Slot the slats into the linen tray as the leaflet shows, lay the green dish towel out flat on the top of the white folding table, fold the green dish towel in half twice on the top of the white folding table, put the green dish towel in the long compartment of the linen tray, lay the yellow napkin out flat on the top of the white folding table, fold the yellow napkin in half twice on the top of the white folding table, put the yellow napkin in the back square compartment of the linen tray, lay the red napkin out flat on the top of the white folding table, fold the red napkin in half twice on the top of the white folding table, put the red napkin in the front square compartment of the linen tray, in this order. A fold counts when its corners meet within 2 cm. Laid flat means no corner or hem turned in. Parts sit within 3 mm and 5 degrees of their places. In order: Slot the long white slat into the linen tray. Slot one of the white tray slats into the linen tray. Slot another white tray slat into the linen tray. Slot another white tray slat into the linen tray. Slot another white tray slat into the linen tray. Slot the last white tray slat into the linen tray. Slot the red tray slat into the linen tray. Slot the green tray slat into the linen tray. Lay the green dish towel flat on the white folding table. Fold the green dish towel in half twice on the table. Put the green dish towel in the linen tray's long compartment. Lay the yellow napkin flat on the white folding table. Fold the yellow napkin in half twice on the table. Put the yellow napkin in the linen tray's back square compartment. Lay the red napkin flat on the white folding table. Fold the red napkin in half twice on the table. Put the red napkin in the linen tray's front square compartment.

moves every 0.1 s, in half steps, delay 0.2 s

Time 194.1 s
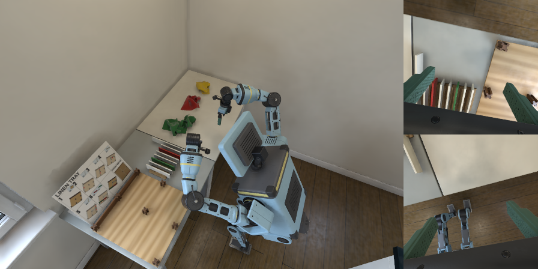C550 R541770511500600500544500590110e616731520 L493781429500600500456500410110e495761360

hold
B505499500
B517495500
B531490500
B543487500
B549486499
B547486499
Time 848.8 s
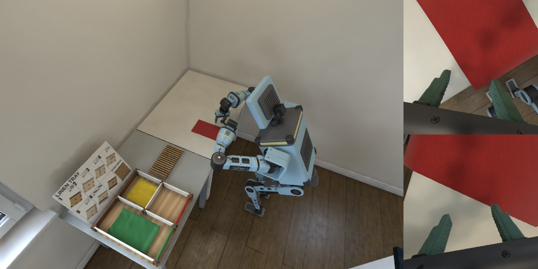C550 R548835564487599504404488476063e613794610 L550837519483596520595512527063e533791436

R551510461492532514500 L507504492504532511500
R550510459491532512500 L508504490504532511500
R550510459491532512503e511510507 L507504492504532514503
R548510463493530511500 L508506493504530514500
R542512469493528511500 L507510496504530514497
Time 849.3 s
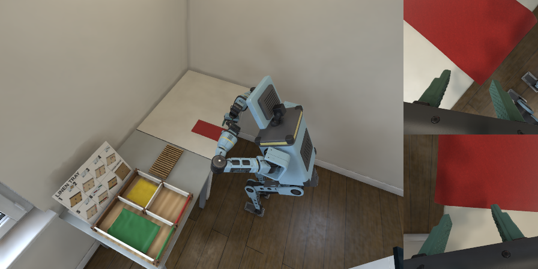C550 R562838553474597503404474508066e618798615 L552838517478593529597523497066e533791430

R525518479497524518500 L507514500505530516500
R508524490501520525500 L505514504504528519500
R501528497502518527500 L504518507504524523500
R496528500502518527504 L502524511505522525503
R490524503501514525500 L498524513504520523500
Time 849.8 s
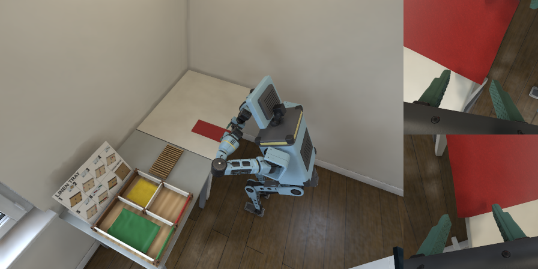C550 R568843548457590508415457529066e620803615 L554841517471588539587540473063e533794428

R487520505502508520500 L495522512505518520500
R486516508503504512500 L491518512504512514500
R483510510502502508500 L487514510502504508500
R481508511503500505500 L484510509502500503500
R483508507503500505494 L483508507502498503494
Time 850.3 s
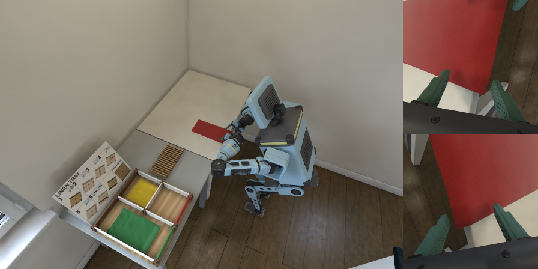C550 R564848550444582513426443535070e621808615 L552847521463581546575555464066e533798428

R493500504 L490500503502498503500e500494500
R502490499502500503485 L500492500502500503489
R505486497 L505488497
R507486496501500502489 L505486497501500502489
R509486495500500500500 L509488495
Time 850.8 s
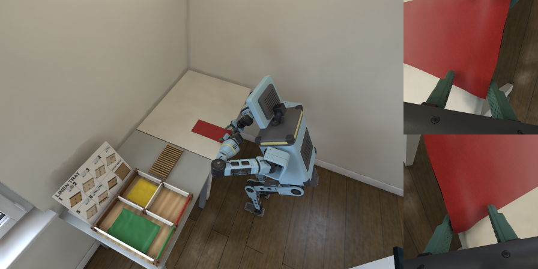C550 R563847551441579514428440534053e621808615 L550846521461579547574558465050e533797428

R507484496500500500489 L505484497500500500490
R506490499 L503490498
R503490501500500500493 L498488501500500500493
R502494499
R502496499 L499496498
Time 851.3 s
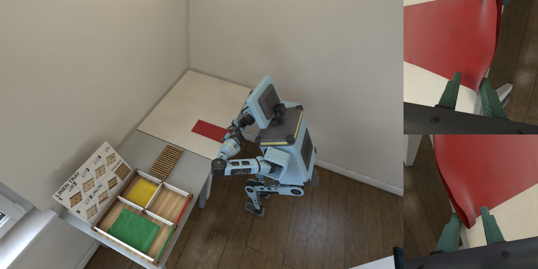C550 R565844550441579515428440534025e621807615 L552843521461579547574557465025e533795428

hold
R500498500
hold
hold
R500502500500500500495 L498502501500500500495
R500502500500500500488 L499504503500500500488
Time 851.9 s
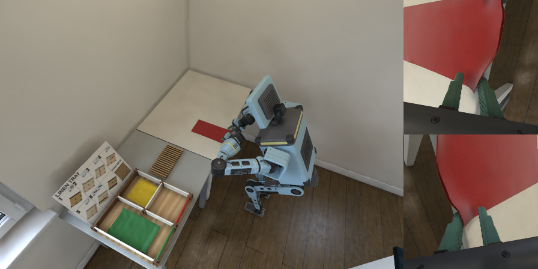C550 R565843550441579514428440534025e621806615 L551843520461579547574557465025e533795428

R499504498 L501504502
R501504497500500500495 L502504499500500500494
R503504498 L503504498
R506502499500500500495 L505502497500500500495
R504504500 L506502499
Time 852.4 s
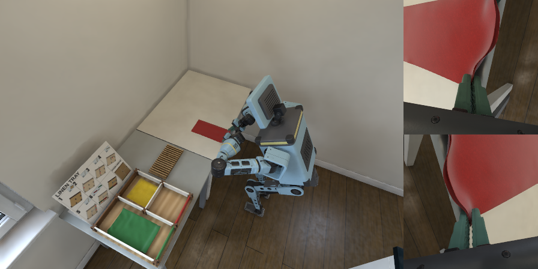C550 R565844549441579514428440533006e621807615 L552844520461579547574557465003e533796428

R503506498 L504506500
R502504499 L502506499500500500500
hold
hold
hold
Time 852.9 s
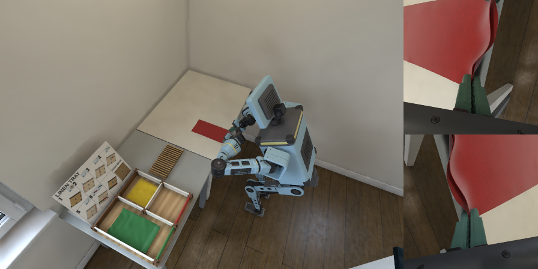C550 R566844549440579515428439534002e621807615 L552844520460579548574558465002e533796429

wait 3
R493490504498500497500e495500503 L492490502
R483476507497500495500 L483476507498500497500
R478468510497500495500 L478468510498500497500
R477464509497500495500 L478464510498500497500
R477466509497500495500 L480466509
R477466509499500494500 L477464511499500498500
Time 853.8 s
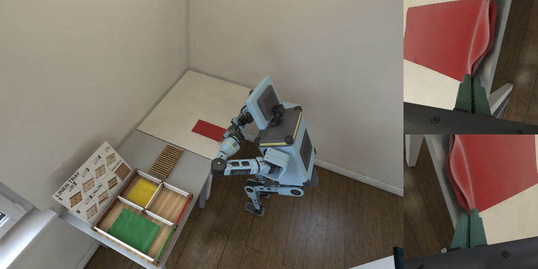C550 R562839551443581513426443535002e620804615 L549839522462580547575556465002e533793428

R473466513499500494500 L472466512498500497500
R470464515497500495500 L468464512499500494500
R466462517497500495500 L467464515499500494500e502474499
R465462516497500495500 L465464516497500495500
R464462518497500495500 L463464517497500495500
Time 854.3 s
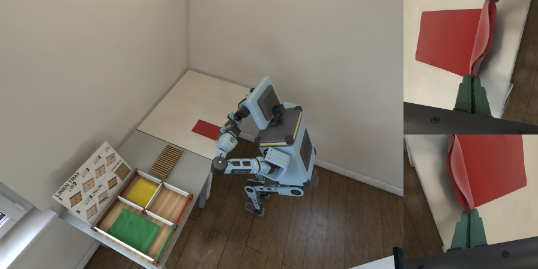C550 R555829554448585511423448536002e618798615 L541829525466582545577552464002e533787428

R464464518497500495500 L464466518497500495500
R463466517497500495500 L466466517496500493500
R463466517496500493500 L465466516498500492500
R464466518498500492500e488472488 L462466515498500492500
R463468517498500492500 L462468515495500491500
